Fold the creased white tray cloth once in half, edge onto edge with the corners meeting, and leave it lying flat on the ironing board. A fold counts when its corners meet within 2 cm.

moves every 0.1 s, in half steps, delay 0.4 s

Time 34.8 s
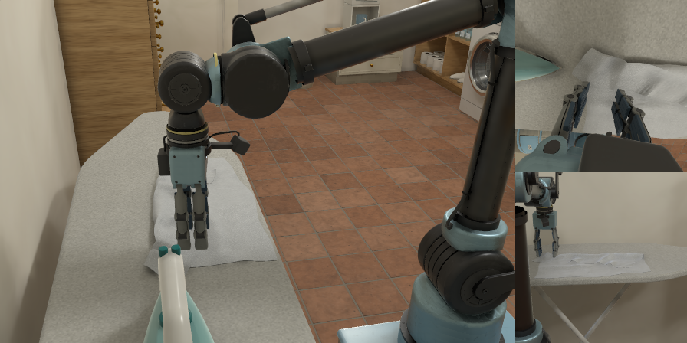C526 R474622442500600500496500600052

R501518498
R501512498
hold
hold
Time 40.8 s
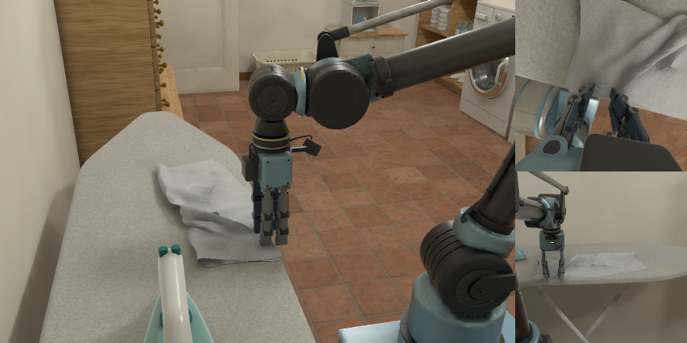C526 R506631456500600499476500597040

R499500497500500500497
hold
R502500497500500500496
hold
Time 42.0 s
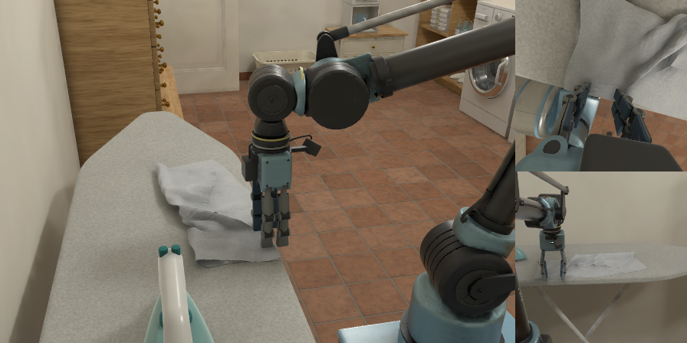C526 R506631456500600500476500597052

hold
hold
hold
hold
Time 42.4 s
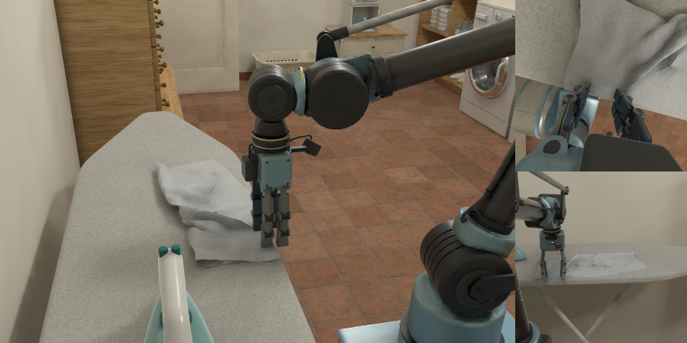C526 R506631456500600500476500597052

hold
hold
hold
hold
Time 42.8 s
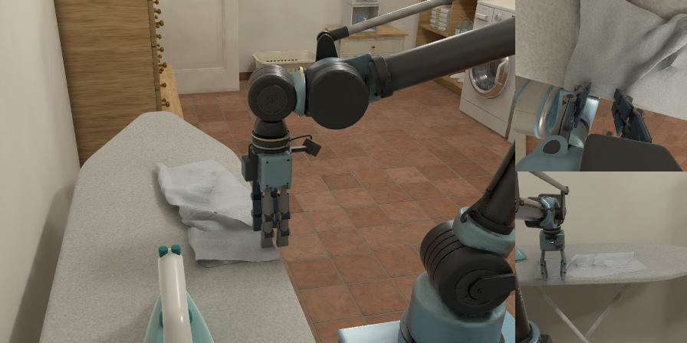C526 R506631456500600500476500597052

hold
hold
hold
hold
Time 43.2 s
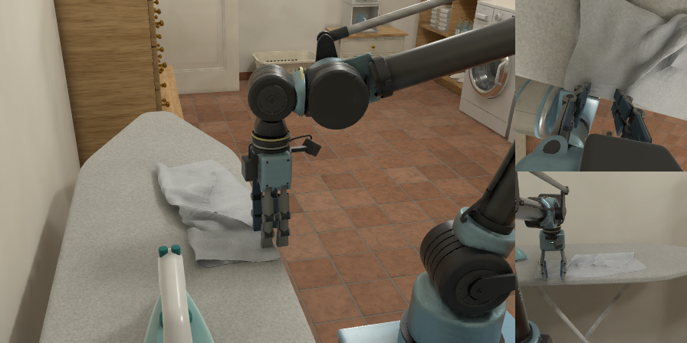C526 R506631456500600500476500597052

hold
hold
hold
hold
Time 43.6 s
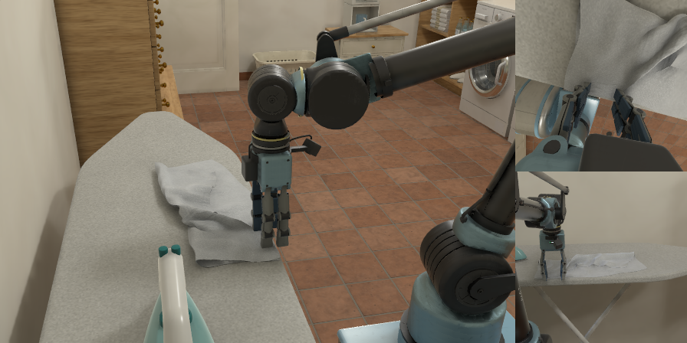C526 R506631456500600500476500597052

hold
hold
hold
hold
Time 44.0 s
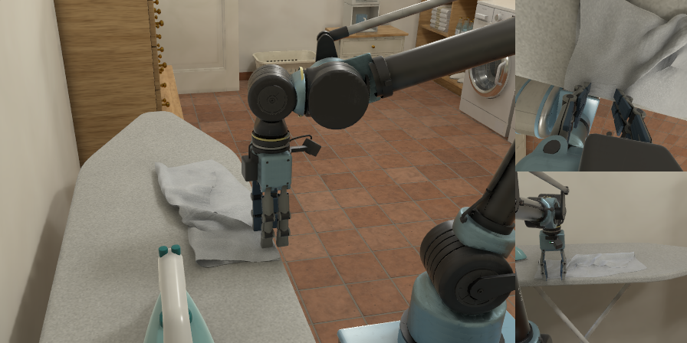C526 R506631456500600500476500597052

hold
hold
hold
hold
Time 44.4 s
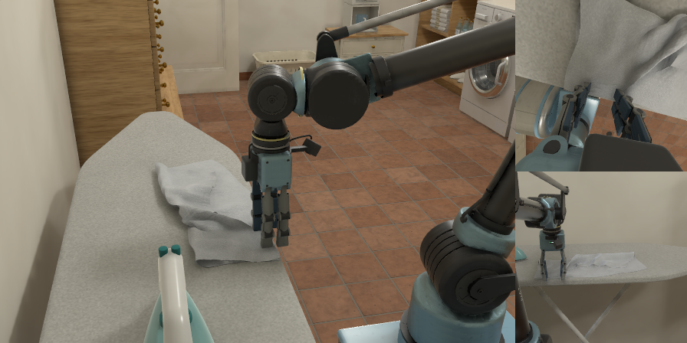C526 R506631456500600500476500597052

hold
hold
hold
hold
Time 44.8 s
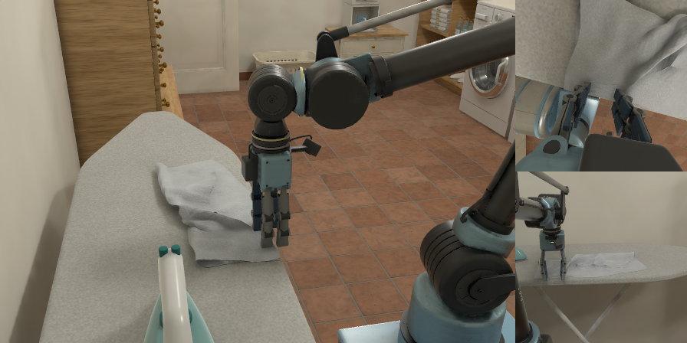C526 R506631456500600500476500597052

hold
hold
hold
hold
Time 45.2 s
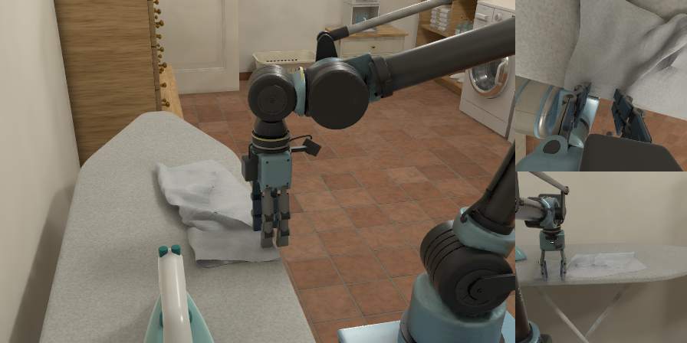C526 R506631456500600500476500597052

hold
hold
hold
R500498496
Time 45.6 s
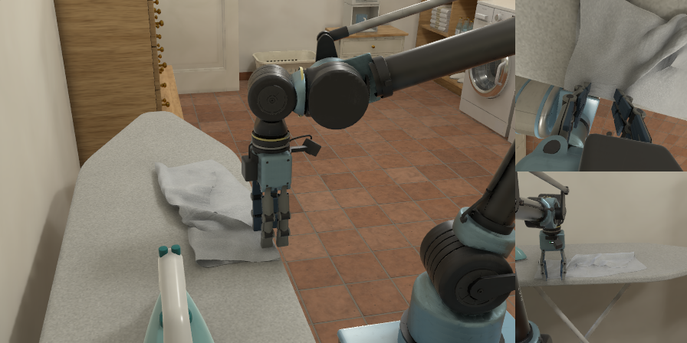C526 R506631456500600500476500597052

R500494496
R501480498
R497462501
R481438512500500500503
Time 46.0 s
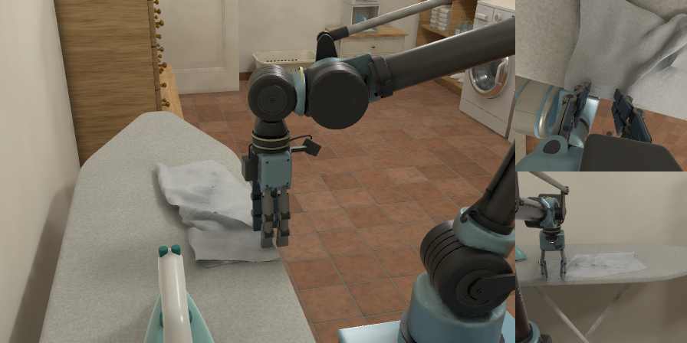C526 R506631456500600500476500597052

R462420528
R449424542502502501500
R441436551502504501500
R432446562500504500500
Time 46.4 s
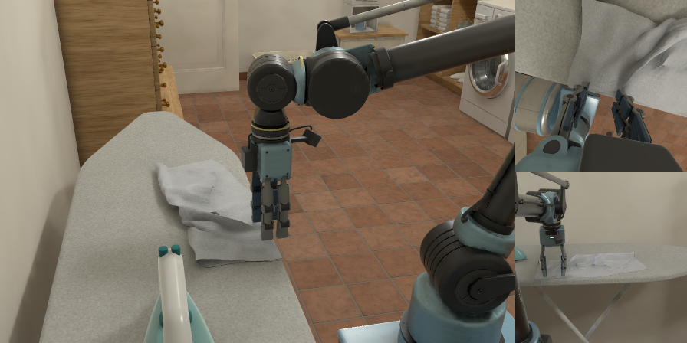C526 R505623458500600499476501597054

R428456568501506498500
R436472562
R451486550502502501500
R472494527
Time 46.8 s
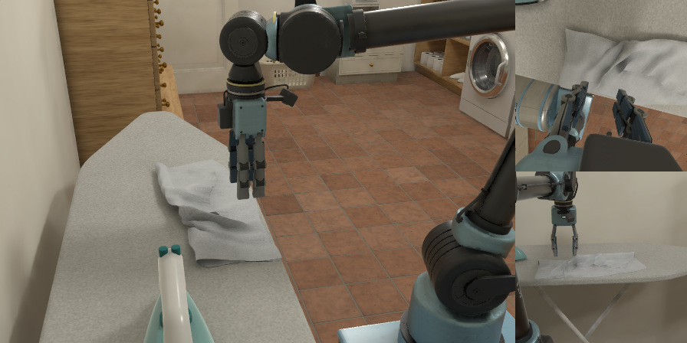C526 R492608469500600499478501597056

R490498508502502501500
R499498497
hold
hold
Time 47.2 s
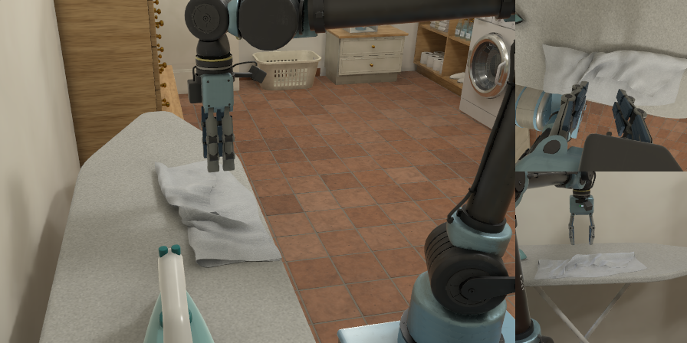C526 R481604480501600499480501598056

hold
R484506518502498501500
R466514545502496501497
R451524569500494500500
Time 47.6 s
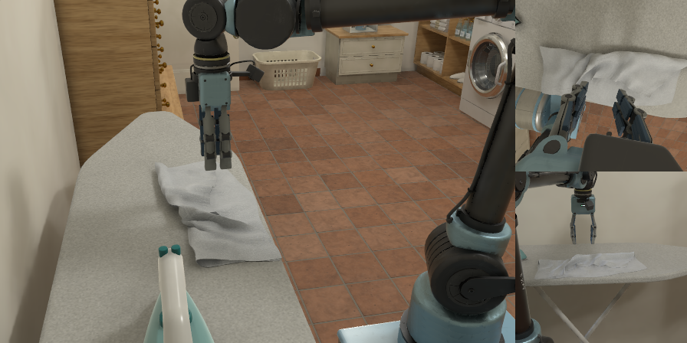C526 R481604480500600500481500598056

R443536582500494500495
R440546587502494501500
R442552584502494501500
R445558579502494501500
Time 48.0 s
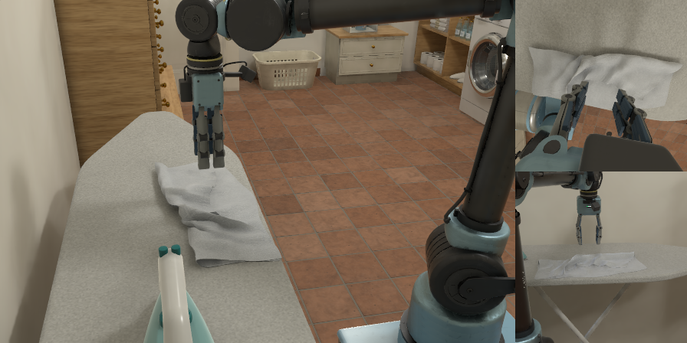C526 R475607489500600500478500598053

R452562571502494501500
R472554542
R491540511
R499526497
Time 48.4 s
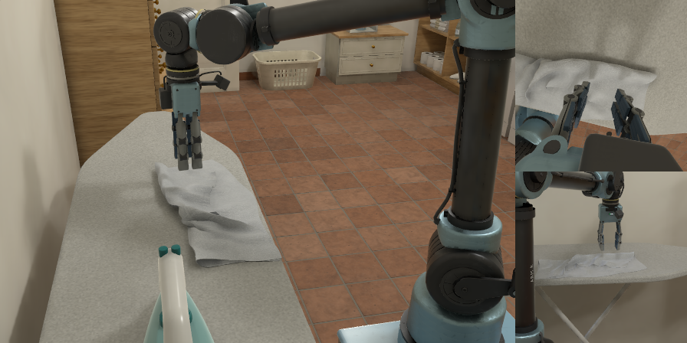C526 R462619508500600499473501596051

R499518497
R500514496
R501508498
R501502503501502498500
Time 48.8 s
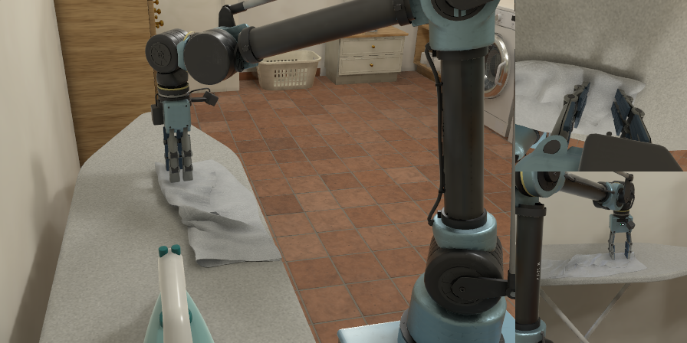C526 R458629514500600500472500596051

R501502510500508500500
R501502517500512500500
R503500523500516500500
R503500525500518500500
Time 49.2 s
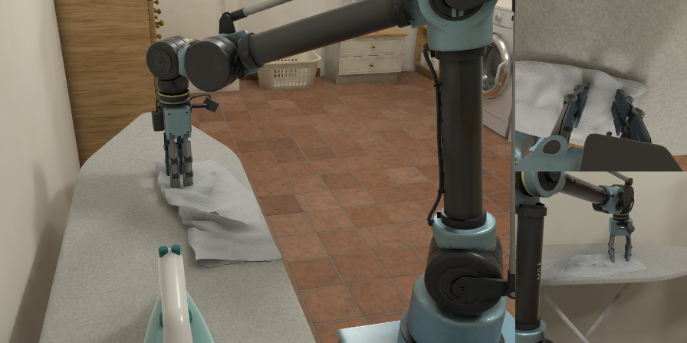C526 R458631514500600500472500596051

R504500524500516500500
R505500519500514500500
R503500514503510499500
R503498507
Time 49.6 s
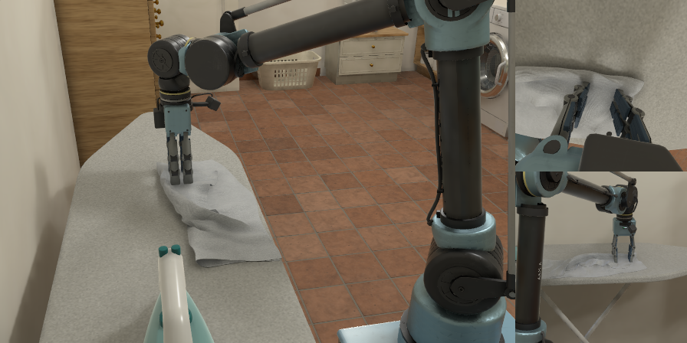C526 R459631519499600500483500599050

R502492501500502500500
R501480498
R504468498
R521458492
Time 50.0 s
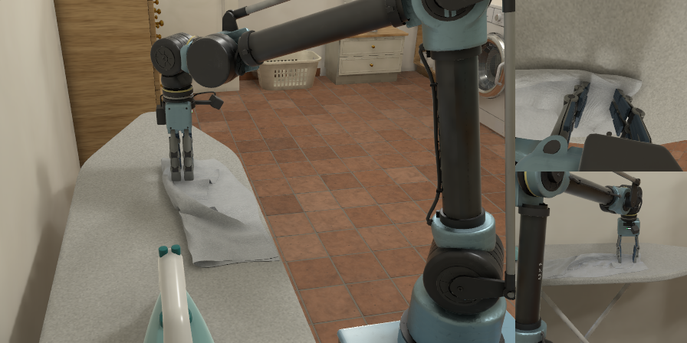C526 R459631522500600501490499599050

R540452489500502500500
R549448488500504500500
R548450487500504500500
R541458487500504500500
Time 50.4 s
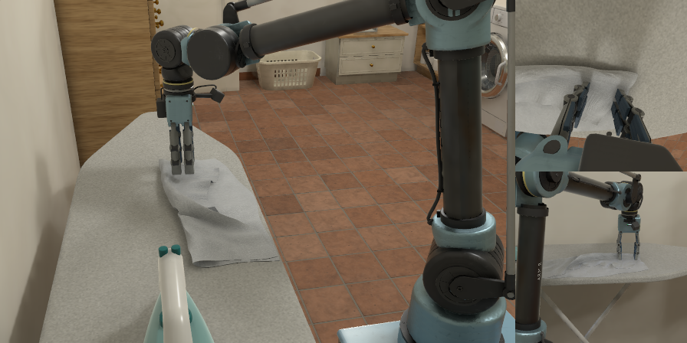C526 R461625522500600500490500600051

R530468493
R516482496
hold
hold
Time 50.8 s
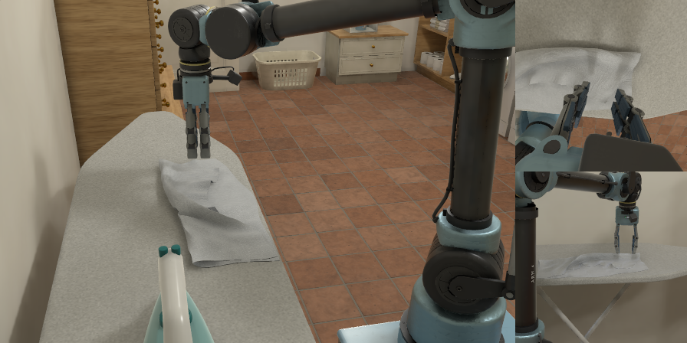C526 R471615519499600500493500600051

R504502470501496498500
R511504439501492498500
R517508410500488500500
R521510393500486500500
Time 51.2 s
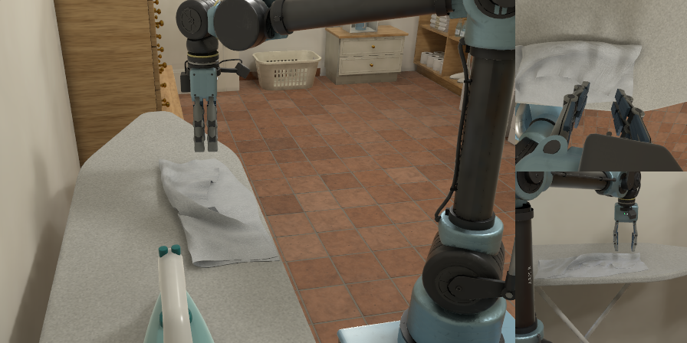C526 R473612519499600500494500600051

R522510382500486500500
R522510387498486499500
R519508404498486499500
R513506428498490499500
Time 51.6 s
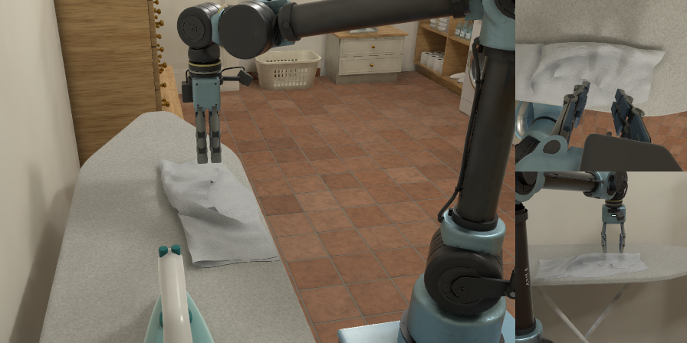C526 R477614502500600501486499599051

R506502459
hold
R499498497
hold
